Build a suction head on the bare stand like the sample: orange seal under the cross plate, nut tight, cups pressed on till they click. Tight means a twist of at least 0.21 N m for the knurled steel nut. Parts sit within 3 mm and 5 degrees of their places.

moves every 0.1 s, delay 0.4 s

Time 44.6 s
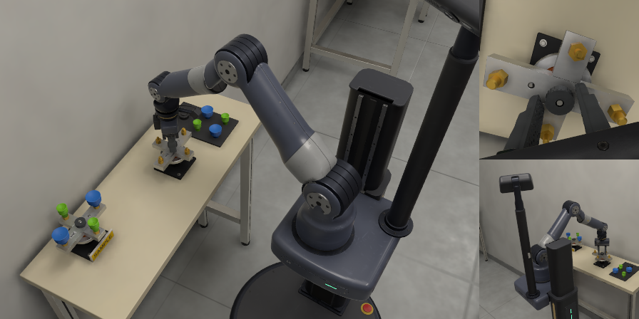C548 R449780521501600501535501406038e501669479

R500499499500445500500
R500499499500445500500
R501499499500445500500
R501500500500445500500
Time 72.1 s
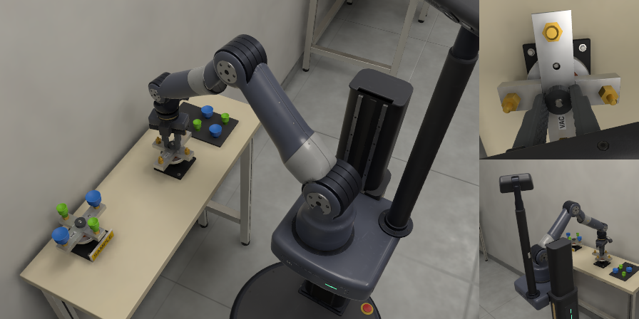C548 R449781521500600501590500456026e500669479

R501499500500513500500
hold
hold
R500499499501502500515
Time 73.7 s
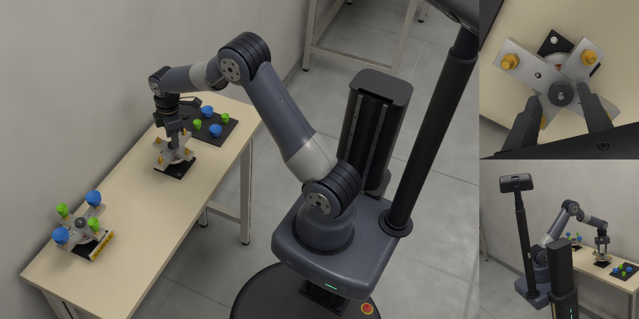C548 R451774522501600501545501411042e503666478

R531497525506464496500
R531497525507463497500
R531497525508463497500
R530500525508464498500
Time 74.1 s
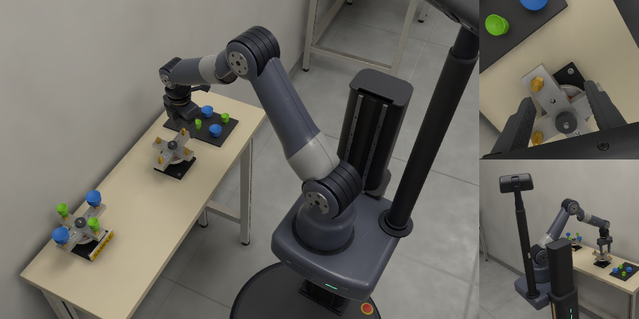C548 R463771531506599508580500440057e509663480

R526509522508464499500
R522518519508464500500
R514526513507465501500
R506529507506469502500
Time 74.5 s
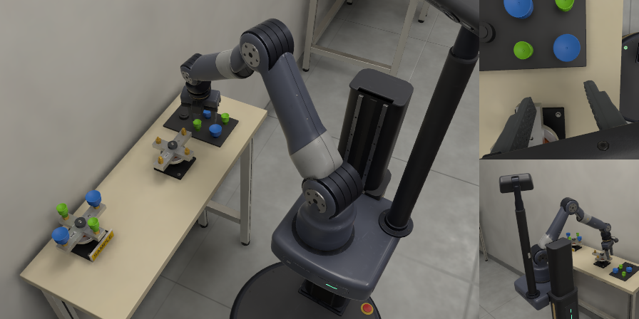C548 R476771543502598521600500491057e517659481

R502523503505476501500
R500514500504485501500
R500506499502493501500
hold
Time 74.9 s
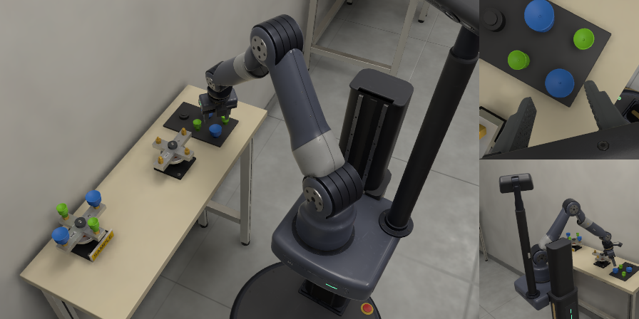C548 R482782549487595528591500542057e520661487

hold
hold
R498506498
R497512499
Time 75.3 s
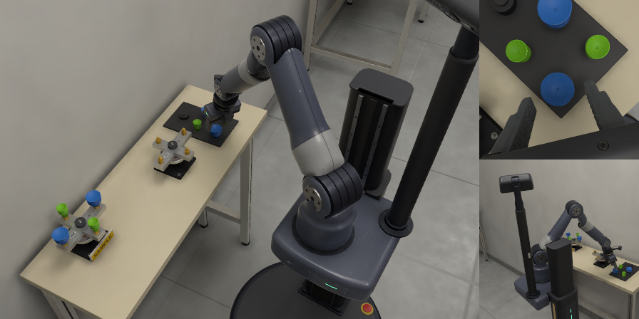C548 R482786549482594529584499554057e520663489

R496517501
R496518504
R497515504
R499511503
R500505501
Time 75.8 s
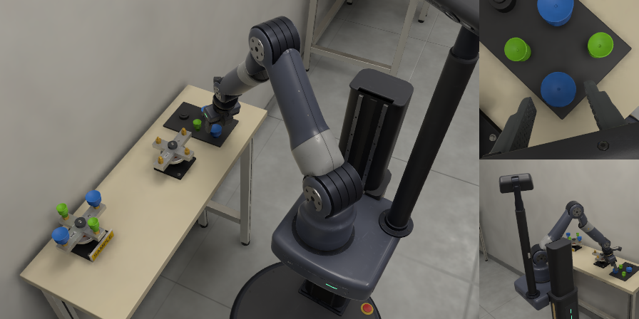C548 R481789549482594529584499554057e518666491

hold
R500499499
R500499499500500500472
hold
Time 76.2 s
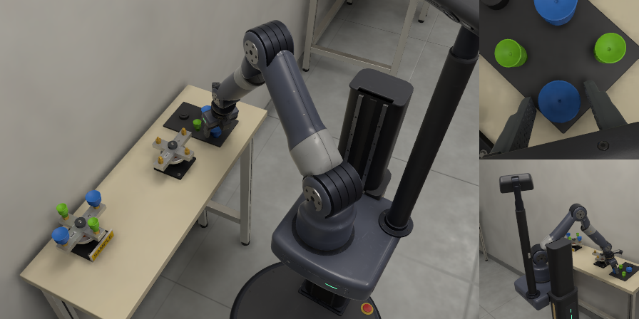C548 R480796551482594529584499554057e516670495

hold
hold
hold
hold
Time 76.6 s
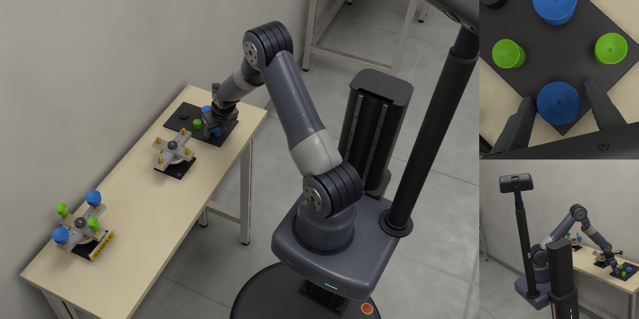C548 R480796551482594529584499554048e516670495

hold
hold
hold
R500492499500500500496
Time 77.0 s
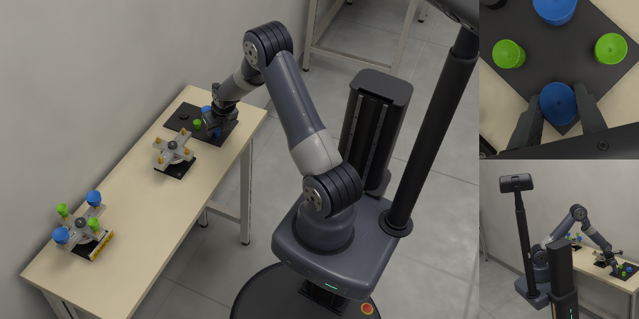C548 R480795551482594529584499554033e516670495

R499483498500499500500
R497469496500496500500
R493458492500493500500
R485457482500491500500
R477464472500491500500
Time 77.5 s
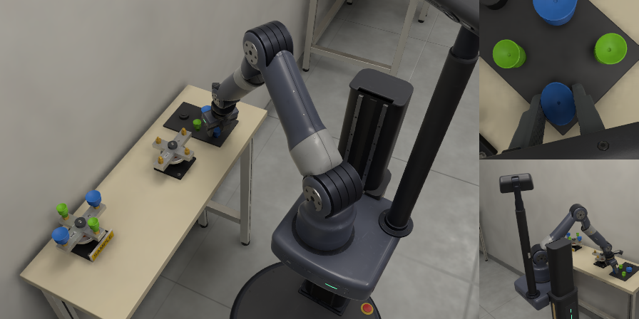C548 R480793551482594529584499554032e517668493

R469475464500490500500
R465484459500490500500
R464490457499490500500
R464491458499490500500
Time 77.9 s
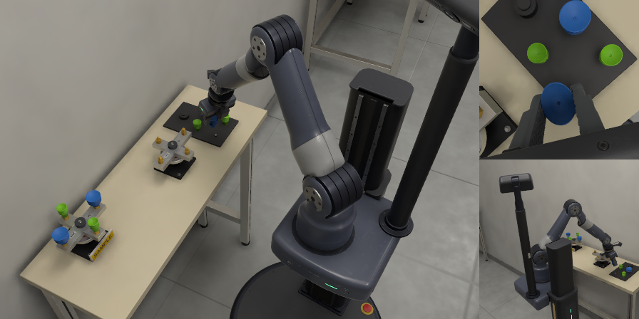C548 R475777546479594527578499563031e520658482

R464491458500489500500
R465492459500490500500
R466494460499490500500
R469497463499491500500
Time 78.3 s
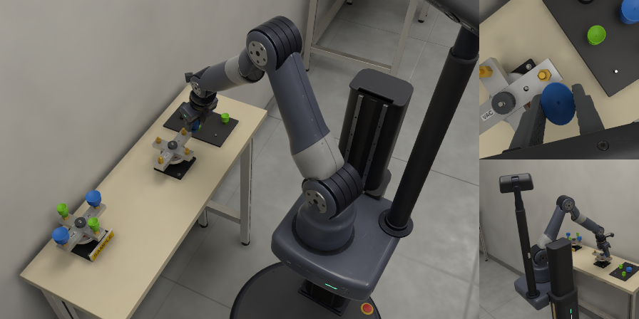C548 R460770529476594523568499574031e516655472

R478502474500493501500
R488506486500496501500
R496505494
hold
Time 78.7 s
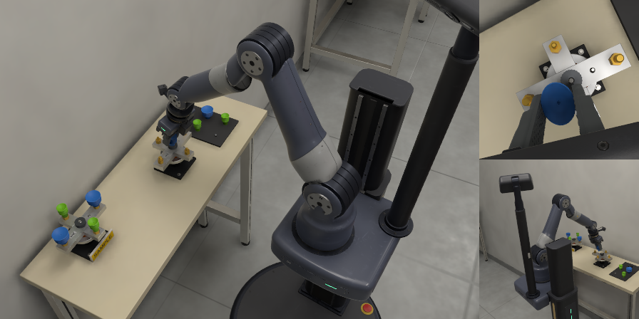C548 R445767511474594519556499583031e511654465

hold
hold
R500503500
R500506500501500501500
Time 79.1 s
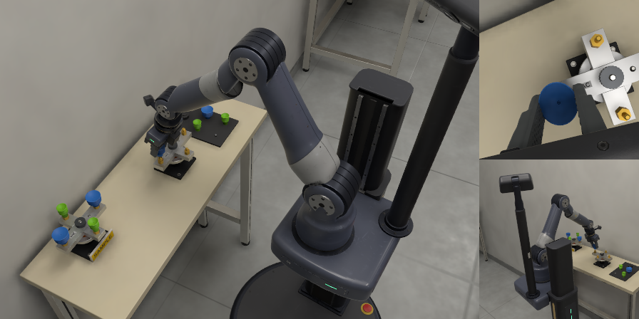C548 R440769506472594518551499586035e509655464

R500506500
R501506500
R501508500
R501510500
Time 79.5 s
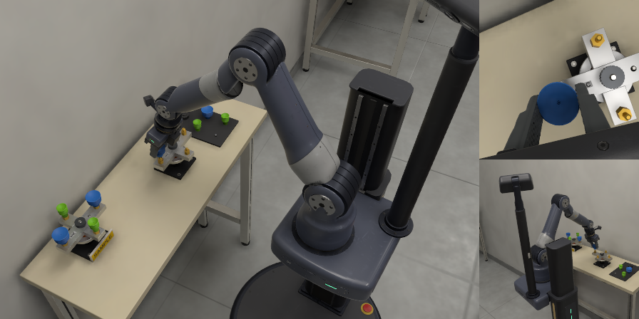C548 R440770506472594518551499586039e508656464

R501515500
R500514500
R501511500
hold
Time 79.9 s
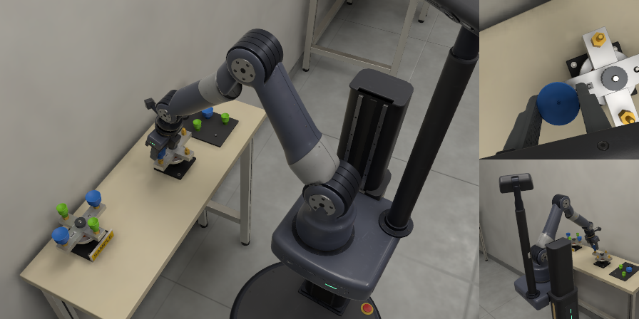C548 R440772506471594518551499586040e507657465

R501505500
R501498500
R501497500
hold
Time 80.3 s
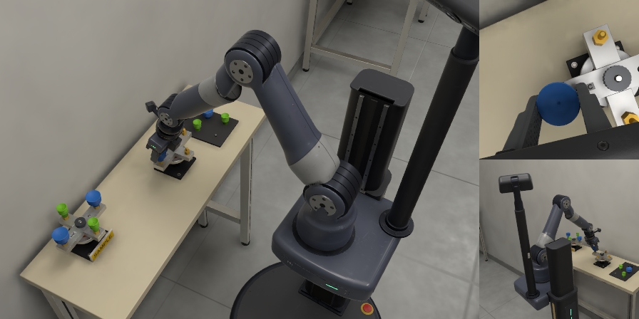C548 R440774506470593519551499586040e506657465

hold
R500497501500500500514
hold
hold
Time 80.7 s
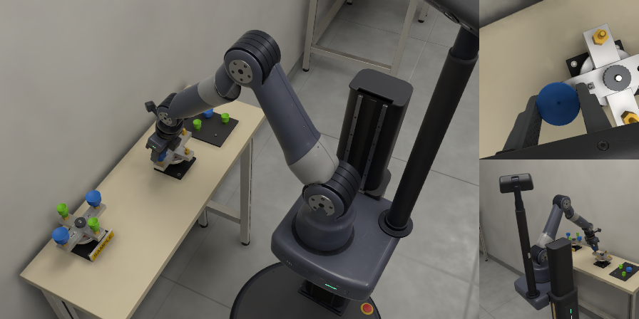C548 R440774506471594518551499586040e507657465

R501499499
R501496499
R501490499
R501479501500500500489
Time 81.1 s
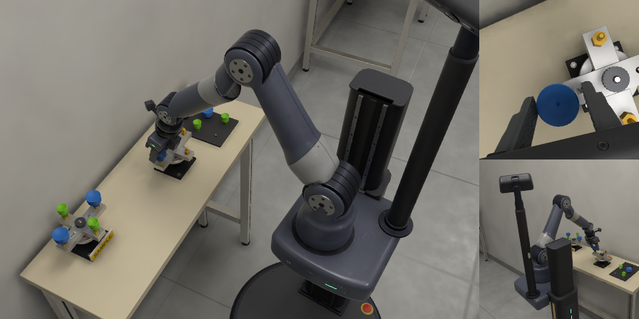C548 R440774506471594518551499586054e507657465

R502468503500502500500
R506467510500504500500
R511476520500505500500
R516490531500506500500
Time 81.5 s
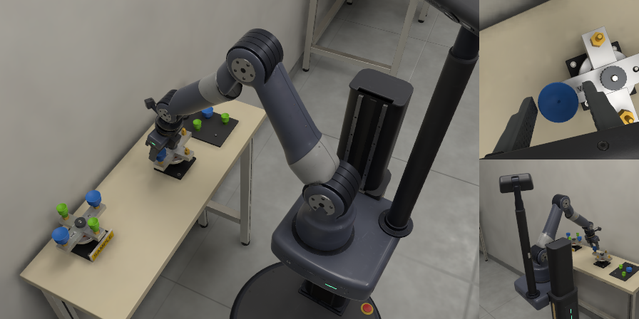C548 R440769506471594518551499586051e509655464

R520504539500508500500
R523513543500508500500
R523516544500508500500
R522516544500508500500
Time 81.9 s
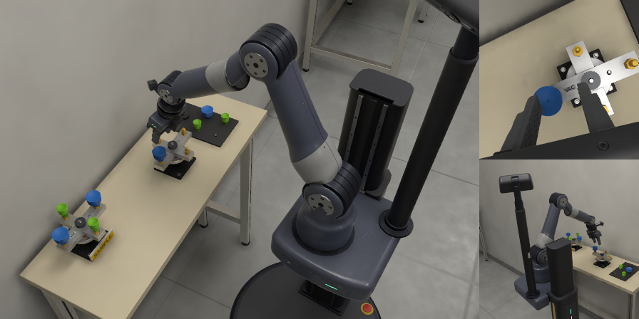C548 R445759515472594520558499582043e515652464

R523516543501508500500
R523518543501509500500
R522519541500509500500
R519524536500508500500
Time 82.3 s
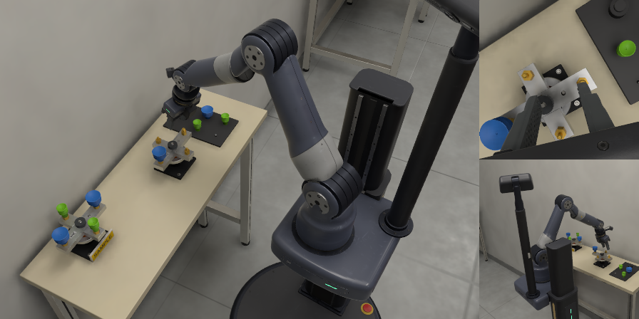C548 R454765534475594523567500574043e515656475

R515531527501507500500
R509531515501506500500
R505524506501505500500
R501513501
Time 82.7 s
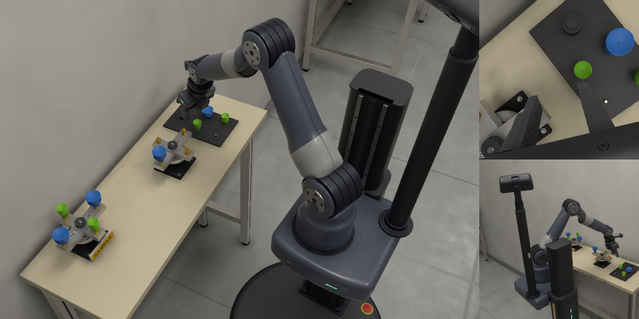C548 R464775552478594526576500565043e516664487

R500505499
R500500499500500500500
hold
hold
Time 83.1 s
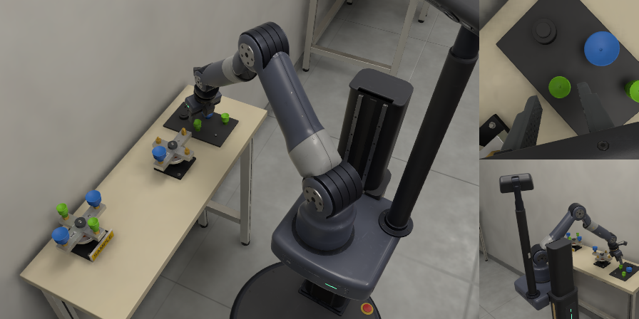C548 R467785557480594528580499560043e513670492

R499505500
R498512502500501499500
R497517503
R497518503
R498515503
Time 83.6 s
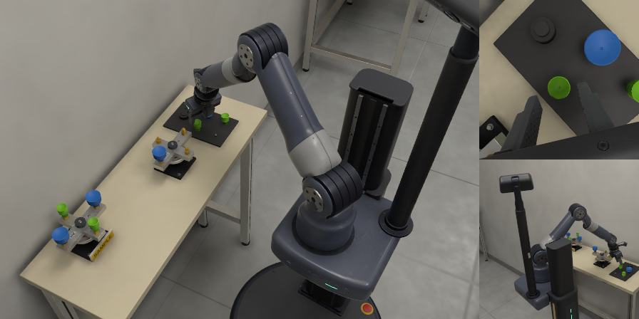C548 R467786557480594528580500560043e513671493

R499510502
R499505501
hold
hold
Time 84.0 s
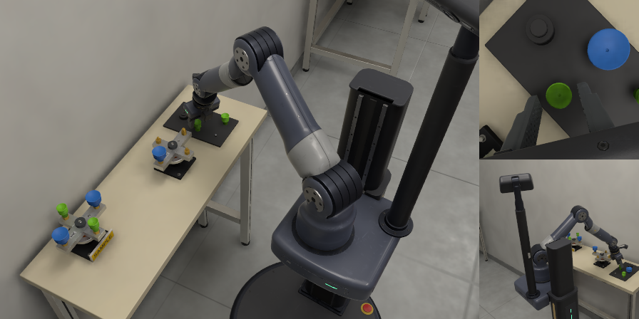C548 R465793558481594528581499559043e510676496

R501499499501500500476
hold
hold
hold
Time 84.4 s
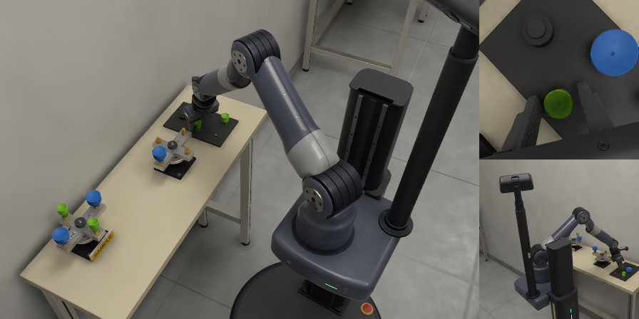C548 R465795559481594528581499559043e509678497

hold
hold
hold
hold
